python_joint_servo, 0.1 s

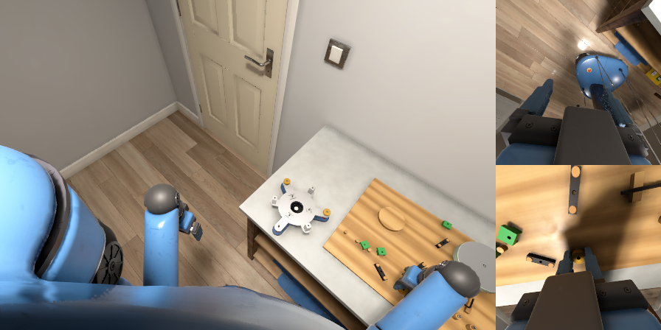R joints 38 -7 109 0 -101 -12, 325 -406 24, 1 0 -100, -43 -90 0, 25. L joints 21 -23 137 0 -114 -21, 264 287 110, 0 0 -100, 0 -100 0, 94. Torso joints 783. Base. Camera 98 22 836, 53 17 -83, 31 -95 0
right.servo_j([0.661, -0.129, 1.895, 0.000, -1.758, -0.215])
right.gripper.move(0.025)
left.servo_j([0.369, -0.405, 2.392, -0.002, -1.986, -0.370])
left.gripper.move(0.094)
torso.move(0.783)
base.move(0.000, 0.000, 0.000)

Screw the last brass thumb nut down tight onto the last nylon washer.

right.servo_j([0.658, -0.130, 1.909, 0.000, -1.771, -0.212])
right.gripper.move(0.000)
